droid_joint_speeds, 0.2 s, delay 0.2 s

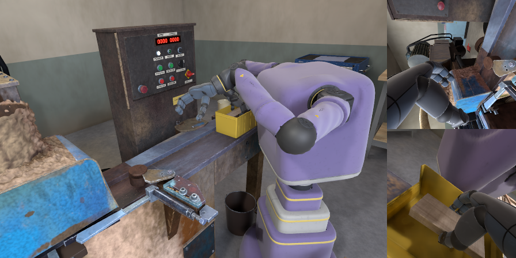R joints 94 70 -93 131 -66 86 107, 281 -283 986, 2 -22 -97, -71 68 -17, 41, tips 17 13 106, 26 70 106, 7 70 106. L joints 97 51 -66 121 44 -89 10, 545 256 1205, 52 54 -66, -78 61 -12, 66, tips 17 1 106, 26 -81 107, 7 -81 107. Torso joints 348. Camera 529 1010 1496, 1 -91 -42, -100 2 -5

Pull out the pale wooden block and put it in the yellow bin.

[-0.25, -0.03, -0.13, -0.08, -0.28, -0.20, -0.11, 0.68, 0.000, 0.000, 0.000, 0.000, 0.000, 0.000, 0.000, 0.000, 0.000, 0.00, 0.00, 0.00, 0.00, 0.00, 0.00, 0.00, 0.20, 0.000, 0.000, 0.000, 0.000, 0.000, 0.000, 0.000, 0.000, 0.000, 0.000]
